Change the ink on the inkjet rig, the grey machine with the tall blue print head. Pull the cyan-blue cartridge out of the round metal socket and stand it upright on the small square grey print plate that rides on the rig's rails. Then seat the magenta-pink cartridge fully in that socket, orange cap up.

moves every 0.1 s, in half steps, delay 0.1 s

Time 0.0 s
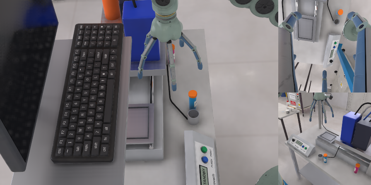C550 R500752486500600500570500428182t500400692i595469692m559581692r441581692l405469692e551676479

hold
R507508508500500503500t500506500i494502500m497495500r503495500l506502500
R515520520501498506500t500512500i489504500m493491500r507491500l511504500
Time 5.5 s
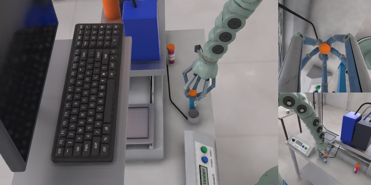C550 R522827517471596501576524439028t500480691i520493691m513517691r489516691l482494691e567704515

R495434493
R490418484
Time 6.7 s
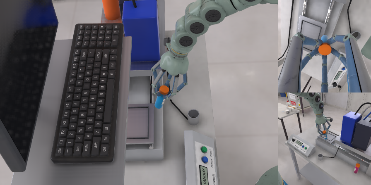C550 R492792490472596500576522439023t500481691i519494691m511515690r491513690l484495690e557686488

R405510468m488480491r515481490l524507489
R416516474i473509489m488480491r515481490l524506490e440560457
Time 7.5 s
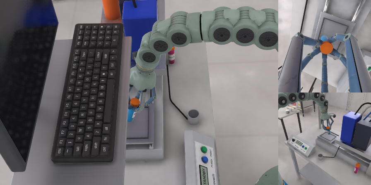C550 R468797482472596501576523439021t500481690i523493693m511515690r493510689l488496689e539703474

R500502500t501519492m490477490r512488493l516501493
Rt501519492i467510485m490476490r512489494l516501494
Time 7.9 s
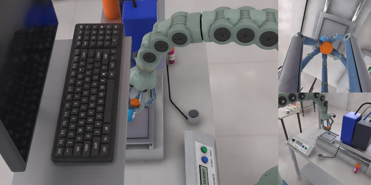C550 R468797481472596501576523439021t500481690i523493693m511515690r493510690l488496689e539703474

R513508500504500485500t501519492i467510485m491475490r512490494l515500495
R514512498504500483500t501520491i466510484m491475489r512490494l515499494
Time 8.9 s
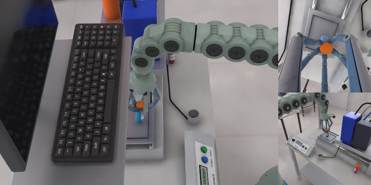C550 R474800481488599505579512440021t500482690i522493692m511515690r492511690l488496689e533713471

Rt501519492i466510484m493473489r512494496l513496496
R499500502t501519492i465510484m493473489r512494496l513496496
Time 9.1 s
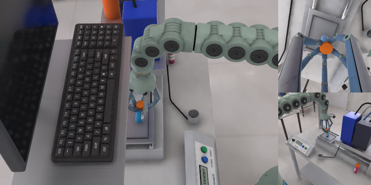C550 R473800481488599505579512440021t500481691i522493692m511515690r492511690l487496689e533713471

Rt501519492i465510483m492473488r512494495l513496496
Rt501519492i465510483m492473488r512495495l513495496
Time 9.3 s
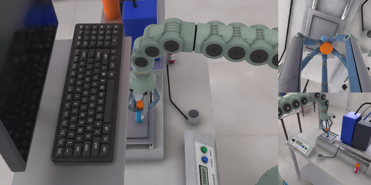C550 R473800482488599505579512440021t500481690i522493692m511515690r492511690l487496689e533713471

Rt501516494i469509486m494477491r510498497l509494498
Rt501512495i474508489m496482494r508499498l506494499
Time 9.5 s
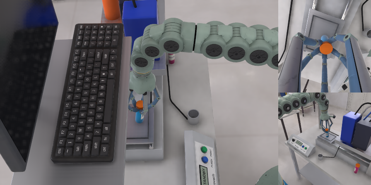C550 R473800482488599505579512440021t500481690i522493692m511515690r492511690l487496690e533713471

Rt501513495i474508489m495482494r508499499l506494499
R503502503t501514494m495482493r508499498l507495498
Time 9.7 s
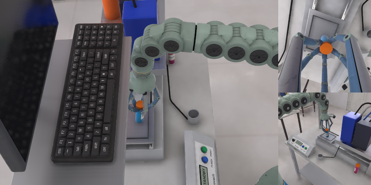C550 R473800482488599505579512440022t500481691i522493692m511515690r492511690l487496690e533713471

R507504503t501514494i471508487m495481493r509499498l507495498
R507506503t501514494i471509487m495481493r509499497l507495498
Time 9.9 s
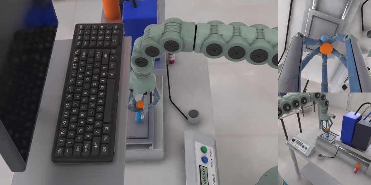C550 R473800482488599505579513440022t500481690i522493692m511516690r492511690l487496690e533713471

R509508502t501514495i473508488m495481493r509499498l507495498
R506510502t501514495i474508489m495481493r509499498l507495498
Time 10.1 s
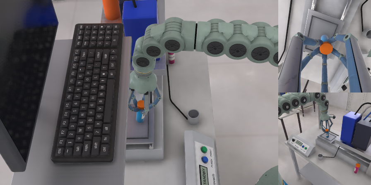C550 R474801482488599505579513440022t500481690i522493692m511515690r492511690l487496690e534712471

R502510501t501514495i473508488m495481493r509498498l507495498
R499510502t501514495i472508488m495481493r509498498l507495498
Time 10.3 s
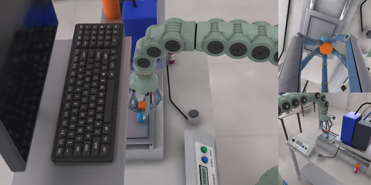C550 R475802482488599505579512440022t500481690i522493692m511515690r492512690l487496690e534712472

R500500500t501514495i471508488m495481493r509498498l508495499
Rt501516494i470509487m494479492r510497497l510495498
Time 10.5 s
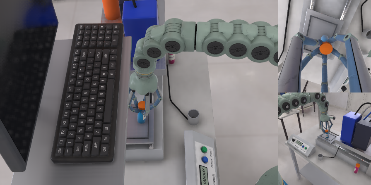C550 R475802482488599505579513440022t500481690i522493692m511515690r492511690l487496690e534712472

Rt501516494i470509487m494479492r510497497l510495498
Rt501516493i471508487m494479492r510498497l509495497
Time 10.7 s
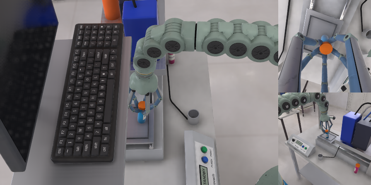C550 R475802482488599505579512440022t500481691i522493692m511515690r492511690l487496690e534712472

Rt501516493i471508487m494479492r510498497l509494497
Rt501516493i471508487m494479492r510498497l509494497
Rt501514495i474508489m493482493r508497498l508497498
Rt500507498i488504496m498491497r504499499l504498499
Rt500499500i500500501m500501500r500501500l500500501
Ri501500500l499500500
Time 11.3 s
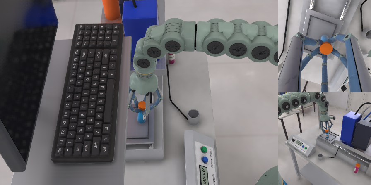C550 R475802482488599505579512440022t500481691i523493692m511516690r492511690l487496690e534712472

Rt500499500m501501500r499501500l498499500
hold
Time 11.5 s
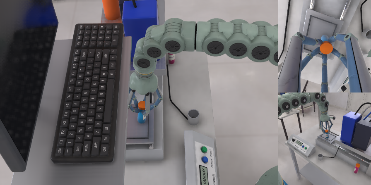C550 R475802482488599505579512440025t500479691i525492693m512517690r491512690l486495690e534712472

Rl499500500
hold
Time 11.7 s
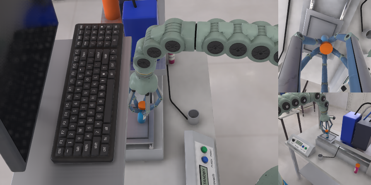C550 R475802482488599505579512440026t500479691i525492692m513517690r491513690l485495690e534712472

hold
Rt500500499
hold
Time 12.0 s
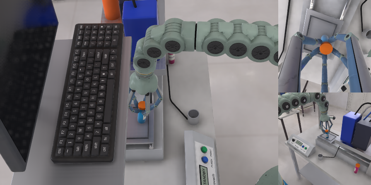C550 R475802482488599505579512440026t500479691i524492692m513518690r491513690l485495690e534712472

hold
hold
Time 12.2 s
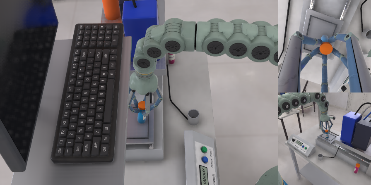C550 R475802482488599505579512440027t500479690i524492692m513517690r491513690l485495690e534712472

R493500497
R485502496
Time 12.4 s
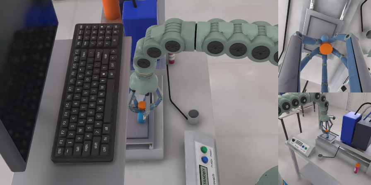C550 R475802482488599505579512440027t500479690i524492692m513518690r491513690l485495690e534712472

R484504497
R487504497
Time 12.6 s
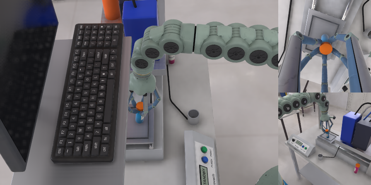C550 R473803482488599505579512440027t500479690i524492692m513518690r491513690l485495690e533714471

hold
R498504499
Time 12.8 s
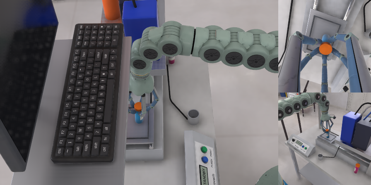C550 R471803481488599505579512440027t500479690i524492692m513518690r491513690l485495690e532718471

hold
hold
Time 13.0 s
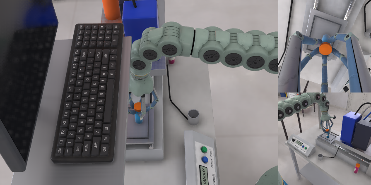C550 R471803481488599505579513440027t500479690i524492692m513518690r491513690l485495690e532718471

Rt500497501i503499500m502502500r498503500l497499500
Rt500490501i508498500m506508501r492511501l488496501
